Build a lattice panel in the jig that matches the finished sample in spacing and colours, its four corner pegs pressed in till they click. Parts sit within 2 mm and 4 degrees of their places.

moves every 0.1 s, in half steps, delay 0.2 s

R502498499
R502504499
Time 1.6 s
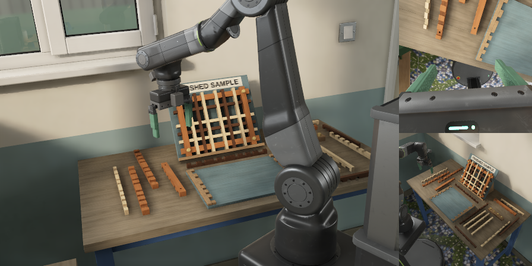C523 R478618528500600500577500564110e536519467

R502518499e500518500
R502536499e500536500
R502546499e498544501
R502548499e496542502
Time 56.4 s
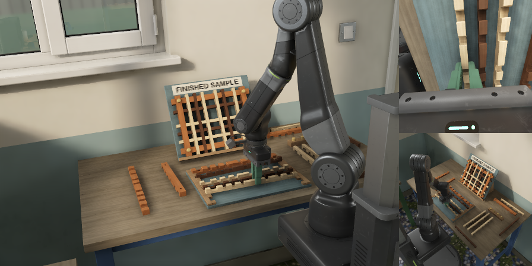C523 R542675547500600500470500595011e565534511

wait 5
R500500500500500500515
R501500502500500500507
hold
hold
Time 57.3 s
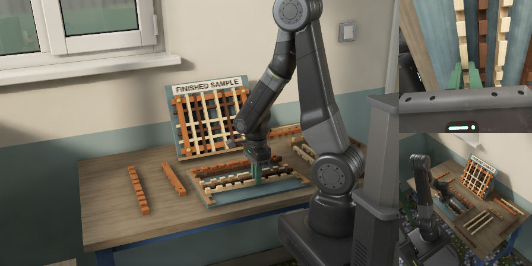C523 R542675547500600500470500595011e565534511

hold
hold
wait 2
R501490497
R499478498500498500500
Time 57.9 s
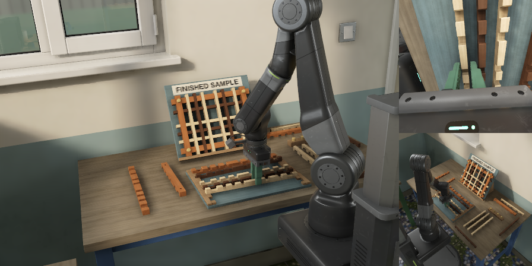C523 R542675547500600500470500595018e565534511

R491460500500494500500
R477448501500488500520
R449452503500474500500
R419468505500460500500
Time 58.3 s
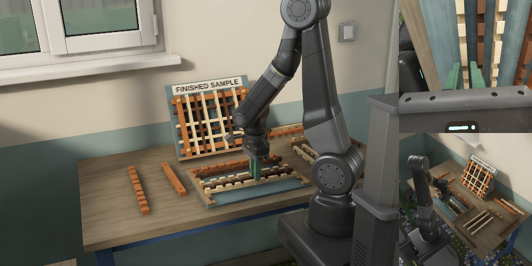C523 R540667547500600500466500594018e571532506

R389486507500450500500
R370498507500444500500
R361500506500442500500
R359498507498440501500
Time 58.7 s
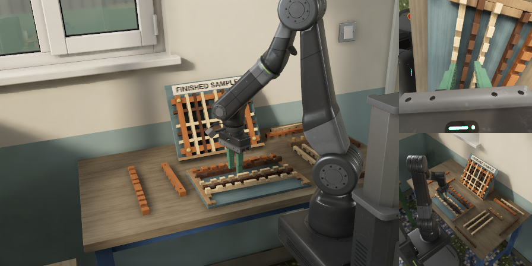C523 R517663548501600500435500576038e562534508

R360496509498440501500
R362498508499440503500
R364500503501440502500
R366502502501442502500
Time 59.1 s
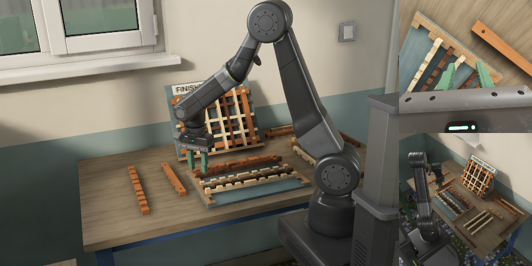C523 R487662550501600500408501540038e543542511

R366502504499442503500
R371500509499442503500
R386498508499446503500
R407496506501454502500
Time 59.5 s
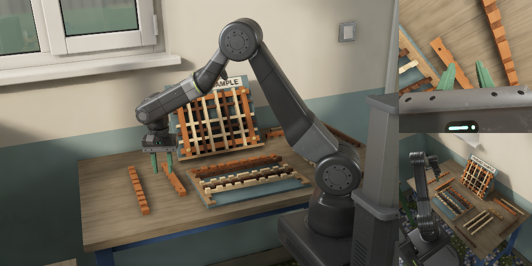C523 R458663551501600500400501497038e525554513

R434496505501468502500
R460498502501480502500
R483498501
hold
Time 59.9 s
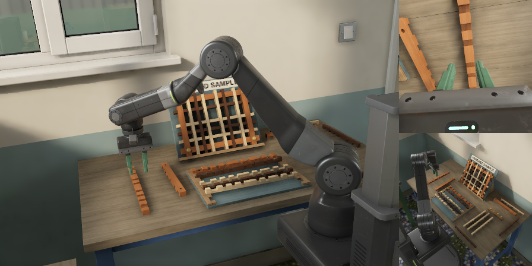C523 R442663552501600500404501471038e516563514

R502498499
hold
R502500499
R502508499
R500520500
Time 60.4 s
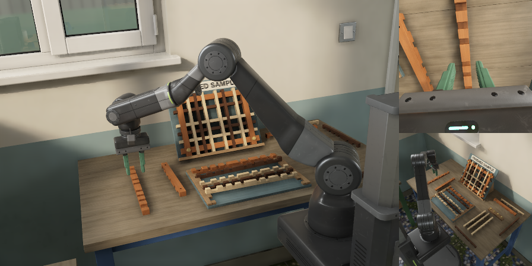C523 R441663552500600501404500471038e515563514

R500536500
R503546501
R504550500
R504546498
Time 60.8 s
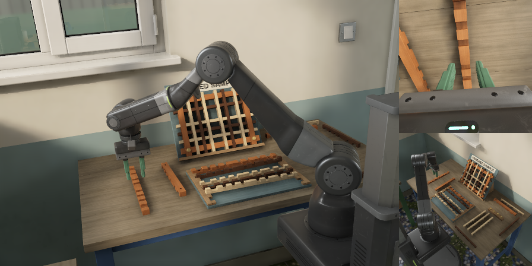C523 R441670552500600500404500471038e513566515

R502534499
R502520499
R502508499
hold
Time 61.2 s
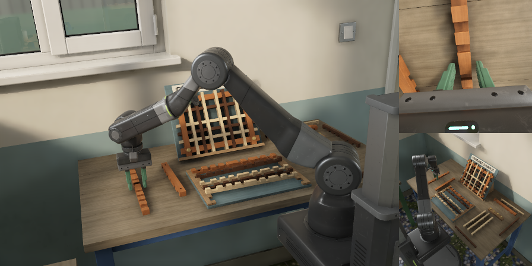C523 R441678552500600500404500471038e510569516

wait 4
R504496498
hold
hold
hold
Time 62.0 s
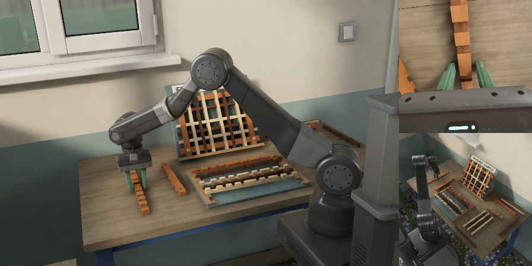C523 R441678552500600501404500471038e510569516

R502498499500500500462
hold
hold
hold
hold
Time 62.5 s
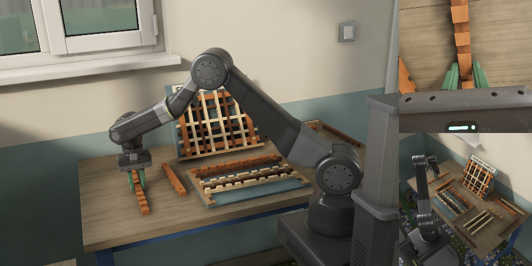C523 R441678552500600500404500471022e510569516

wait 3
R502490499
R502478499
R506460499500502500500
R514448498500506500500
R534446494500516500500
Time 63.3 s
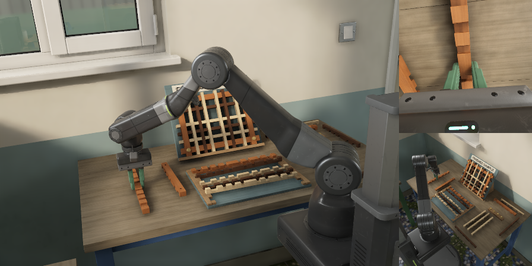C523 R441675552500600500404500471022e512567515

R559450490500528500500
R586464487500540500500
R607480484500548500500
R623492481500554500500
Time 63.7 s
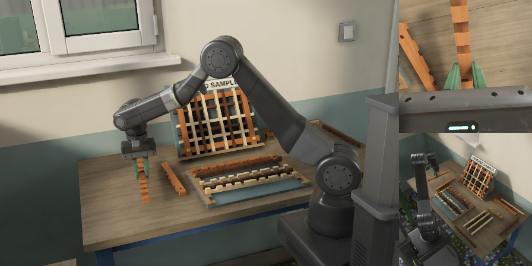C523 R450665551500600500401500486022e523556513

R631496480499556498500
R633498479499556498500
R630500478500554500500
R631500480500554500500
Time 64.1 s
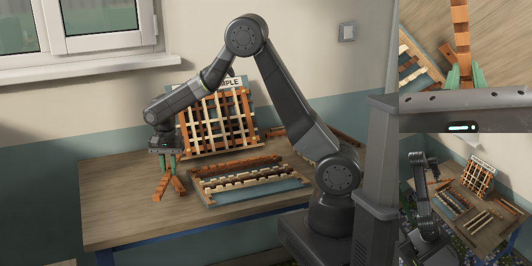C523 R477663547500600500404500527022e540543510

R633500484499554498500
R630500483499556498500
R627502482499556498500
R625506480499554498500
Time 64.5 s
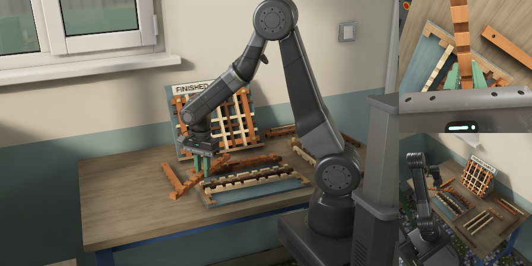C523 R505664543500600500423500563022e557535506

R619512478499552498500
R603518481502546499500
R584524487502538499500
R556526493499526498500
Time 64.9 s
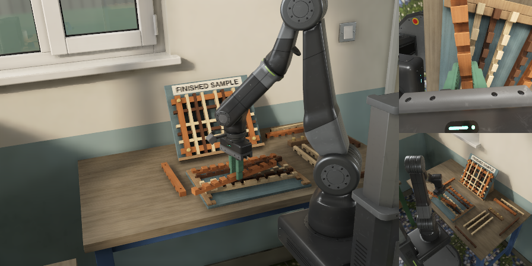C523 R531666538500600500454500589022e571531502

R533522496499516498500
R514514498
R506508499
hold
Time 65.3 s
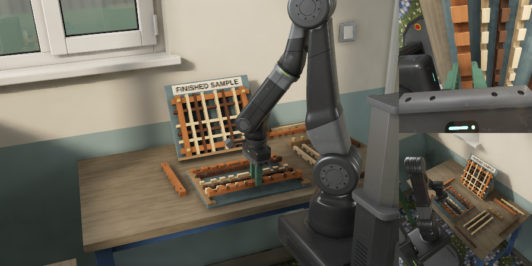C523 R542671536501600500470500595022e571531503

R500502500
hold
hold
hold
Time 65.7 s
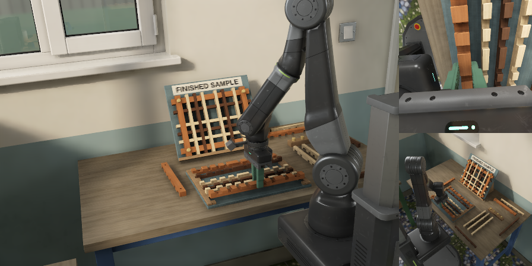C523 R542672536501600500470500595022e570532504

hold
hold
R500500500
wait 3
R501502502
R501506502
R501508502
R501508502
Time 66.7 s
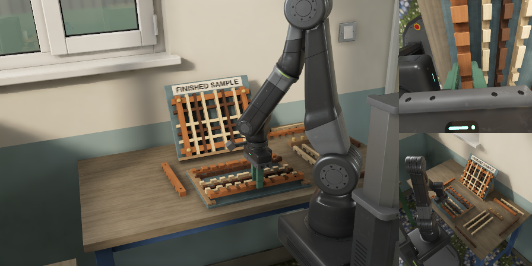C523 R542672537501600500470500595022e569532505

R501510502
R500510500
R500512500
R500512500
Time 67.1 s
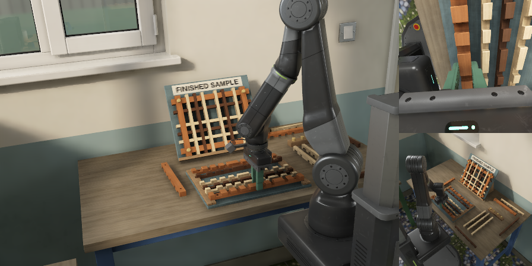C523 R542674537500600500470500595022e567532506

R500500500500500500500
hold
hold
hold
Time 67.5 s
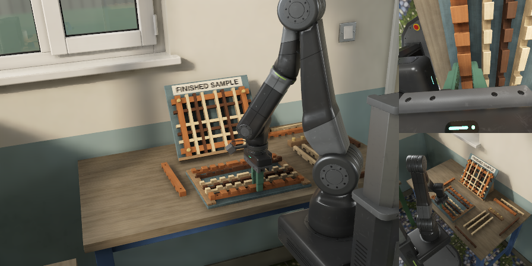C523 R542675537501600500470500595022e566533506

hold
hold
R500500500500500500514
R500500500500500500507
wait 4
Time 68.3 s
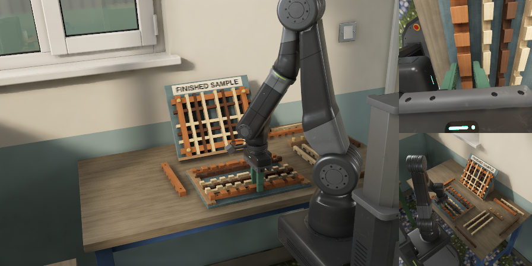C523 R542675537501600500470500595029e566533506

hold
R501498502500500500472
hold
hold
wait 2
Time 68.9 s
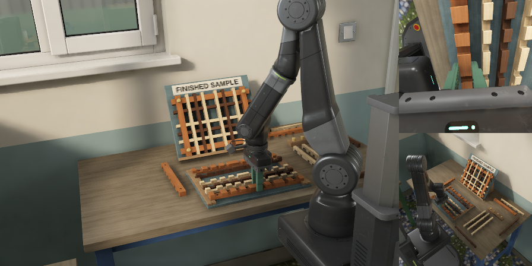C523 R542675537501600500470501596022e566533506

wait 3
R501500502501500497500
R502500504503500497500
R502502504503500497500
R499502503
hold
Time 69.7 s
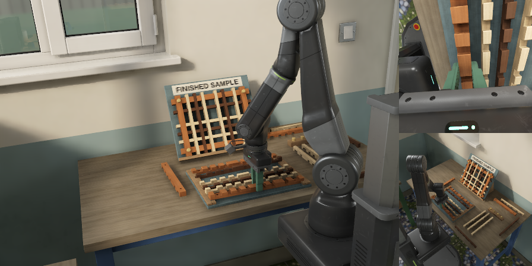C523 R542675537502600500471500596022e566533506

R496502502
R497502499
R497504497
R498504496
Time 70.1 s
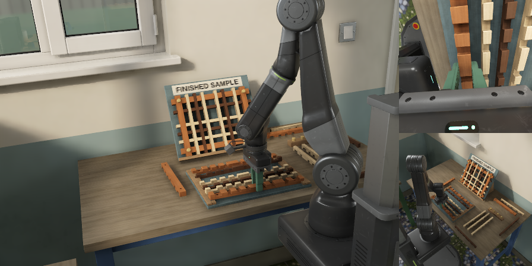C523 R541675537502600500471500596022e565533506

R500504496
R503504497
R503506497
R505506498
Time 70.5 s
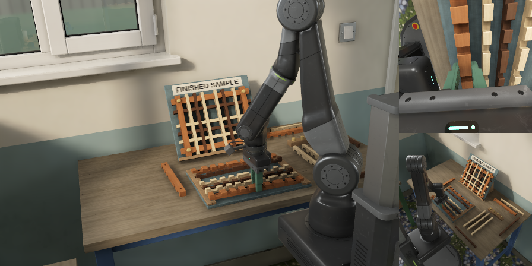C523 R541675537502600501471500596022e566533506

R506506499
R503504501
R498504501
hold
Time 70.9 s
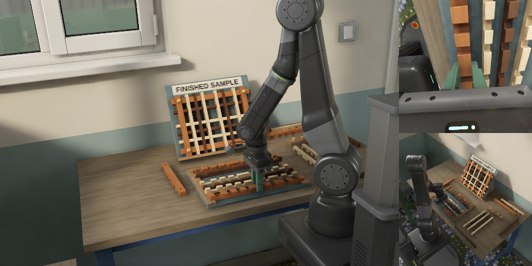C523 R542676537503600501470500596022e565533506

R498500501
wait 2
R498500501498500501515
R498500501500500500507
R498500501501500502500
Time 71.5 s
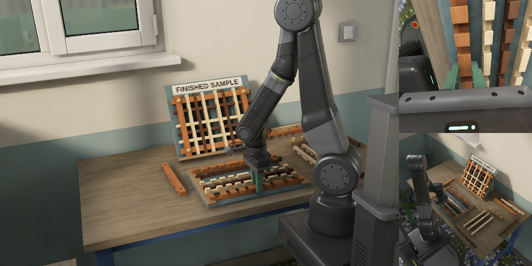C523 R542676537503600501470500595022e564533506

hold
hold
hold
hold
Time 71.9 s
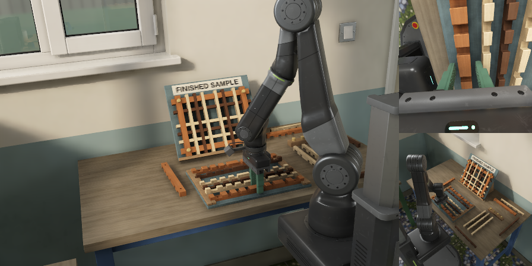C523 R541676537503600501470500595029e564533506

hold
R502488499
R502478499
R502470499
R501466502500500500494
R494474511499500503500
